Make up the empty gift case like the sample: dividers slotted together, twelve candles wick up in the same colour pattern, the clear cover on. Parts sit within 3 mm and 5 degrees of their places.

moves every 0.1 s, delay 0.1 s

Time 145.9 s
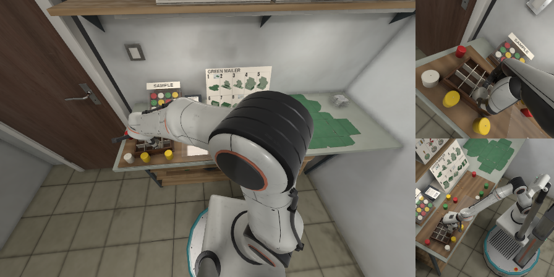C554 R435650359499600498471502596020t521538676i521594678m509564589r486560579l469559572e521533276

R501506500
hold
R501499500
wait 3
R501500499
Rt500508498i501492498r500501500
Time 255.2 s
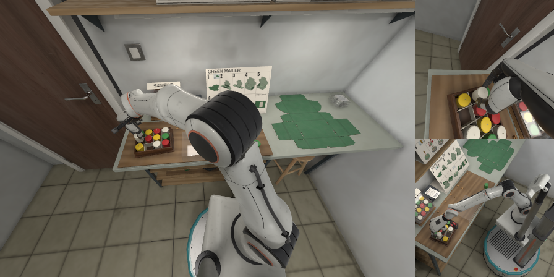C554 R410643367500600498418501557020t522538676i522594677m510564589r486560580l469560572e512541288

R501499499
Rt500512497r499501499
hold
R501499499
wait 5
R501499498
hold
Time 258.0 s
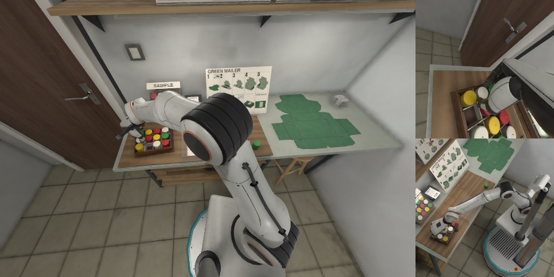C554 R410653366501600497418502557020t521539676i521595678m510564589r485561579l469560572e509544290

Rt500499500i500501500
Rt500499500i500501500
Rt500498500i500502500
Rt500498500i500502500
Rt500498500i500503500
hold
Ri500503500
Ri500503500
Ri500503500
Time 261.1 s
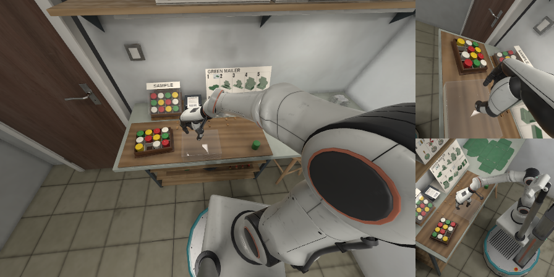C554 R489640364499600498418500557034t521529676i521605678m509562605r486557594l470555584e545527264

R557501498
R558502497
R557502498
R556500499
R557500499
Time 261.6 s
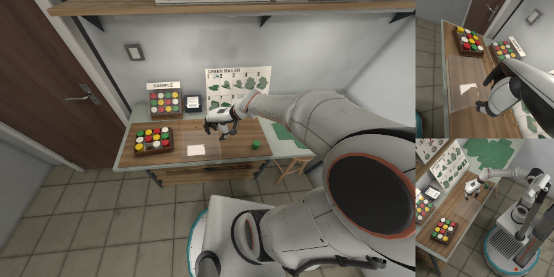C554 R519640363499600499418500557034t521529676i521605678m509562605r486557594l470555584e549526259

R556501497
R556501497
R554500497499500499500
R555500498
R555501499
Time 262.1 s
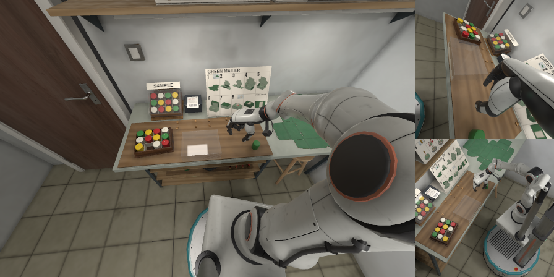C554 R548640361498600499418499557034t521529676i521605678m509562605r486557594l470555584e550526261

R555503500
R553507499
R538511498
R524514498
R512511499
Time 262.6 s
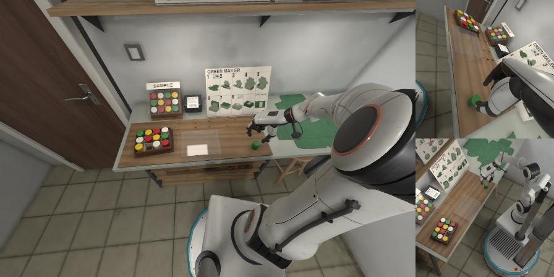C554 R572644360498600498418499558034t521529676i521605678m509562605r486557594l470555584e557528270

R506505499
R502501499
hold
hold
hold
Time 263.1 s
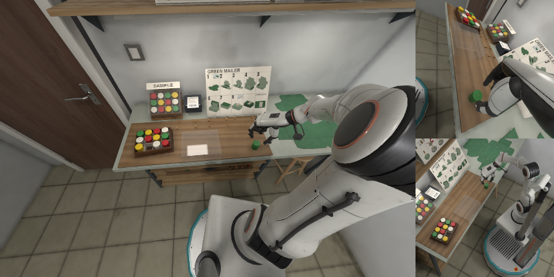C554 R575646360499600498418501557034t521529676i521605678m509562605r486557594l470555584e559528272

hold
hold
R499500499
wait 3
R500510500
R501520500500499500500
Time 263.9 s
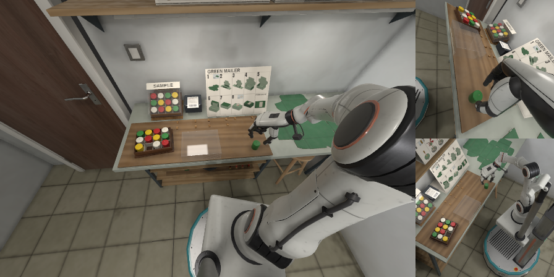C554 R575646360499600498418501558034t521529676i521605678m509562605r486557594l470555584e559528272

R501522499
R500516499
R500509499
hold
hold
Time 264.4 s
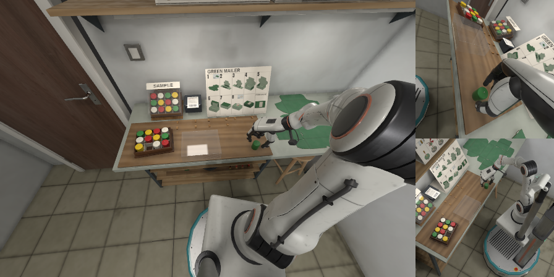C554 R575655360499600497418501557034t521529676i521605678m509562605r486557594l470555584e562530277

Rt500503500i500497500
Rt500508500i500492500
Rt500512500i500488500
Rt500511500i500488500
Rt500502499i500497499m500500499r500500499
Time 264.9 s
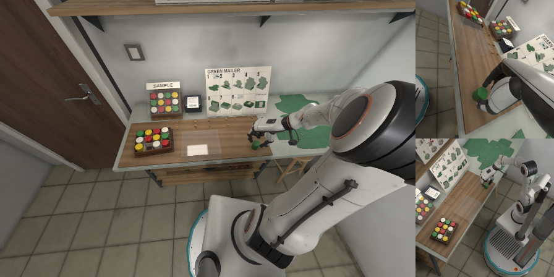C554 R575655360499600498418501557021t521537677i522596678m509562605r486557594l470555584e562530277

Rt501504498i501495498m500500497r500500497l500501498
Rt501509497i501491497m500499495r500500496l501500496
Rt501511498i501490498m500500495r500500496l501501496
Ri501490498m500500495r500500496l501501496
Rm500500496r500500496l501501496
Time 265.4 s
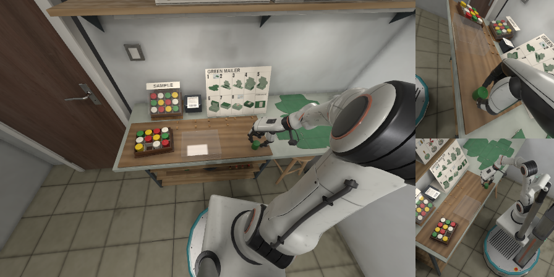C554 R575655360499600498418501557019t521538676i522595678m509562600r486557590l470556581e562530277

Rt501511498i501489498m500500496r500501496
Rm500500496r500501496l500501497
Rm500500496r500501496l500501497
R500497500m500500496r500501496l500501497
R500487499m500500496r500501496l500501497
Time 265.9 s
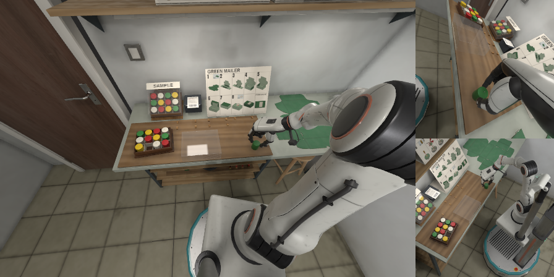C554 R575655360499600498418501557019t521539676i522595678m509562594r486558583l470558575e562530277

R499474499
R493462499m500501497r499502498l500501498
R484457500
R470462499
R457474498
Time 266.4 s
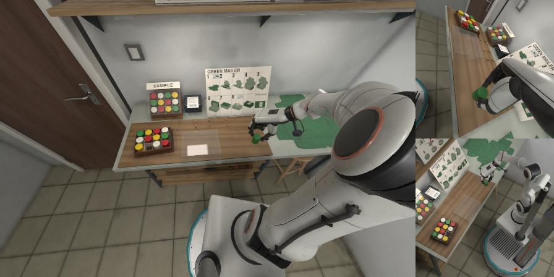C554 R570638360500600498418501557019t521539676i522594678m509563589r486560580l469559572e556528268

R448486498
R446495498
R445500497
R445500496
R444499496
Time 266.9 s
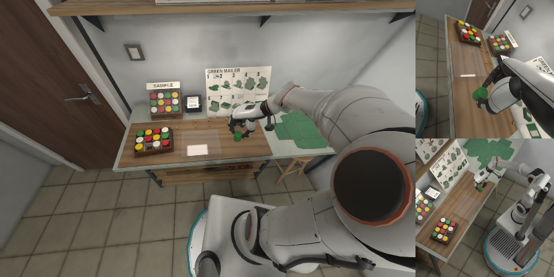C554 R542634360501600497418502557019t521539676i522595678m509563589r486560580l469559572e549526257

R445499496
R446499497
R446500497
R445500498
R444500499
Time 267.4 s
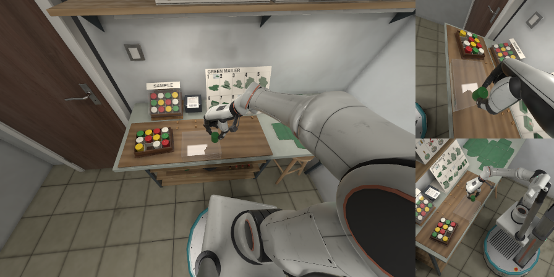C554 R512634359501600497418503557019t521539676i522595678m509563589r486560580l469559572e549526252

R444499500
R445499500
R446499499
R446499498
R445500499
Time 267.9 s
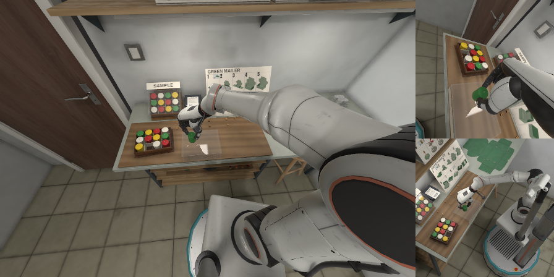C554 R482634359501600497418503557019t521539676i521595678m509563589r486560580l469559572e547526258

R445500499
R443500498
R444500497
R445499497
R445499497
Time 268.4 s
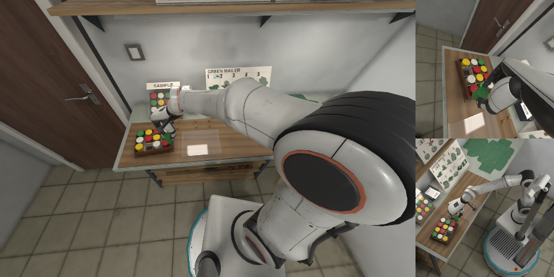C554 R452634358501600497418503557019t521539676i521595678m509563589r486560580l469559572e539528269

R446500496
R448503496
R457511497
R470519498
R485520499
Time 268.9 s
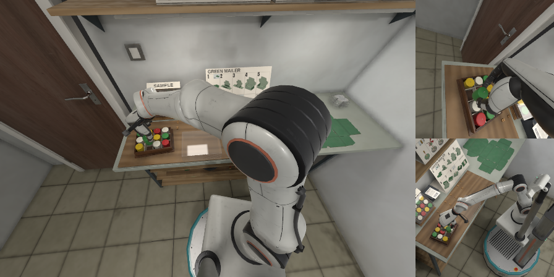C554 R426637357501600497418502557019t521539676i521595678m509563589r486560580l469559572e526532278

R496517499
R501510499
R501505500500501501500
R501501500
hold
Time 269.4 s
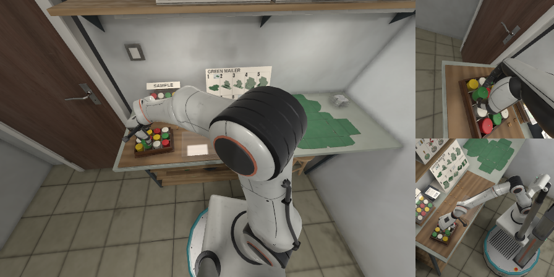C554 R423644357500600497418501557019t521539676i521595678m509563589r486560580l469559572e522534280

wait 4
R502499500
hold
hold
hold
R502502499
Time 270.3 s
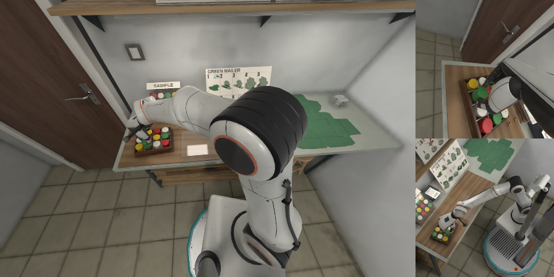C554 R424644357500600497418501558019t521539676i521595678m509563589r486560580l469559572e522534280

R503506499500500501500
R503512499
R502515499
R501515499
R501512499
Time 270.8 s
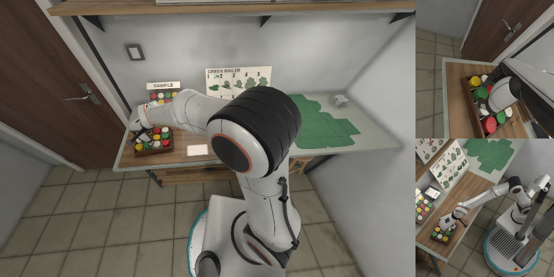C554 R424650357499600497418501557019t521539676i521595678m509563589r486560580l469559572e521535282

R502506499
R502503499
hold
hold
hold
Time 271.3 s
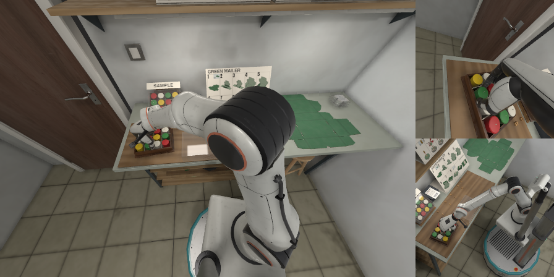C554 R425653357499600497418501558019t521539676i521595678m509563589r486560580l469559572e520536283

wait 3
R500499500
R499499500
R499500499
R500500499t500508499i501491498m500501500r500501499
Rt500503499i500497499r500501500
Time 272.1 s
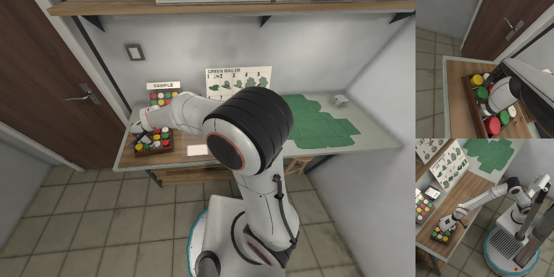C554 R424653357499600497418501558019t521539676i521595678m509563589r486560580l469559572e519536283

Rt500499500i500501500m500499500r500499500
Rt500499500i500501500m500499500r500499500
Rt500498500i500502500
Rt500497500i500502500
Rt500495500i500503500
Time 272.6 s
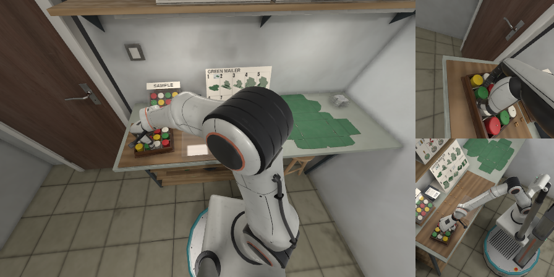C554 R424653357499600497418501558022t521537676i521597678m509563589r486560580l469559572e519536283

hold
Rt500496500
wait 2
Rt501499500
hold
Rt501500500
Rt500501500
R500498500
R500492500
